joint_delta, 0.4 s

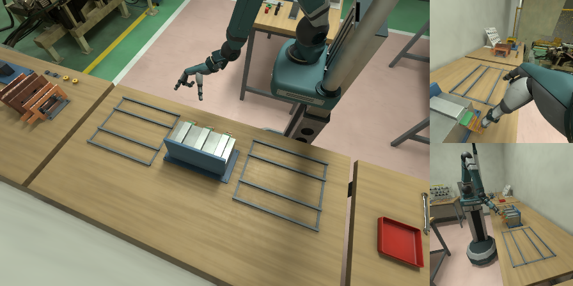R joints -33 25 139 -38 49, 459 300 195, 11 61 -78, 99 -8 8, 71, tips 15 -12 123, 15 105 124, 6 43 74. Torso joints 743. Base. Camera 138 839 842, 18 -47 -87, -94 -35 -1

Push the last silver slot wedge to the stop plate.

done
